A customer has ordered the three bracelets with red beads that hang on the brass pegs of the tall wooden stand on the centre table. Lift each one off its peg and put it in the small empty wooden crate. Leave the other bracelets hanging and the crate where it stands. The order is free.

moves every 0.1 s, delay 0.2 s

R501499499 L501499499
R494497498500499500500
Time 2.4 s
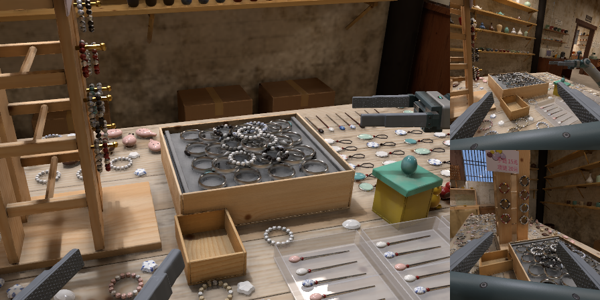C528 R567593475401507512513513598128e689637424 L470589356533507594592475470128e490630234

R484494497501498500494
R469489496501497500500
R454484495502495500497
R443480493502494500500
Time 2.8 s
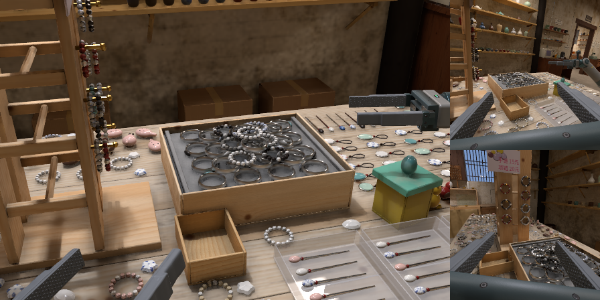C528 R562592474401507510511512599122e686636429 L470589356533507594592475470128e490630234

R437479492502493500496
R435478491502493500500
R435477491503493500496
R436477491503493500500
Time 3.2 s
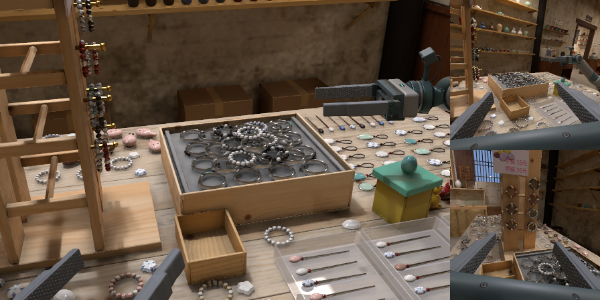C528 R541585472400507503503510599115e674628446 L470589356533507594592475470128e490630234

R438478492503494500500e452467543
R440479492502494500496e451468538
R443480493502494500500
R443480493502494500496
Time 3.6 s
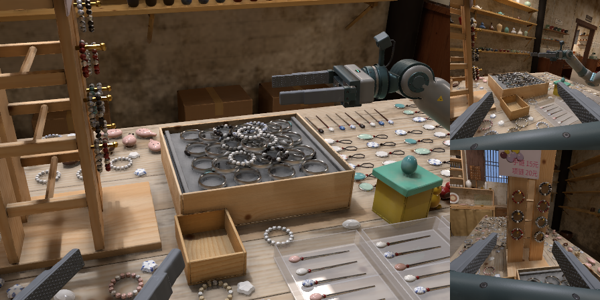C528 R521579470400507496496508600107e661621458 L470589356533507594592475470128e490630234

R440480492502493500500
R436478491502493500497
R434477490503493500500
R434476490503493500496
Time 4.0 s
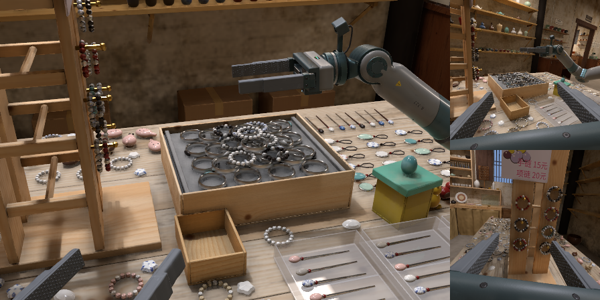C528 R498572468401508487487505599100e635614468 L470589356533507594592475470128e490630234

R434477490503493500500 L501499499
R434477490502493500496
R435477490502493500500
R439478491502493500500
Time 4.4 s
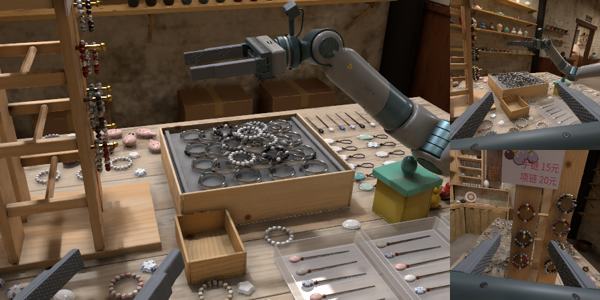C528 R478565465402508480480503598092e614611469 L470589356533507594592475470128e490630234

R449482492502495500500
R463486493502496500500
R479491496
R491495498500499501503
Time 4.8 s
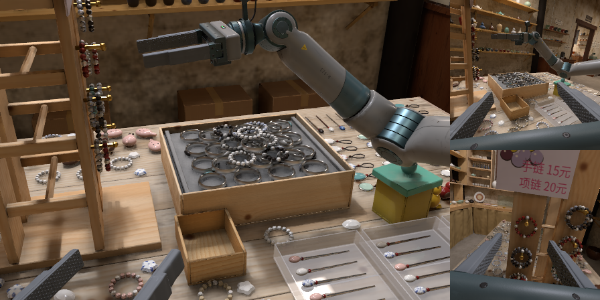C528 R458559463404509472472501596092e591604465 L470589356533507594592475470128e490630234

hold
R501498499500500501497
hold
hold
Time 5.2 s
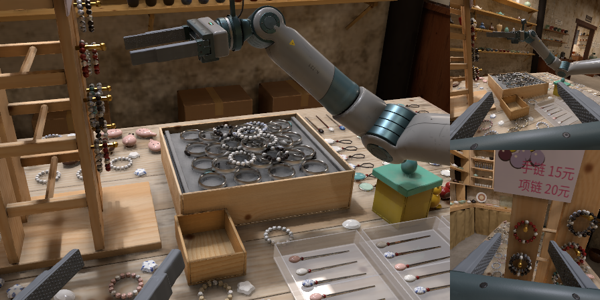C528 R454558462405509471471500596094e585601464 L470589356533507594592475470128e490630234

hold
hold
hold
R502499500
R503498500
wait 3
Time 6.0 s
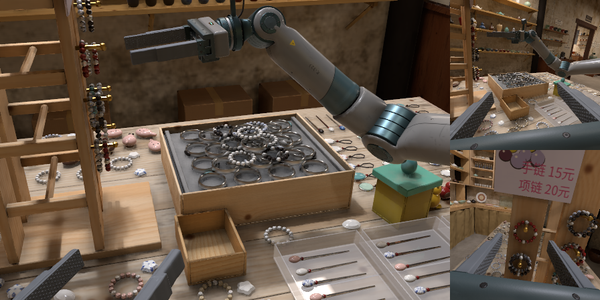C528 R454557462405508471471500596090e585601464 L470589356533507594592475470128e490630234

R499499499
R491500496
R480501493
R470501490
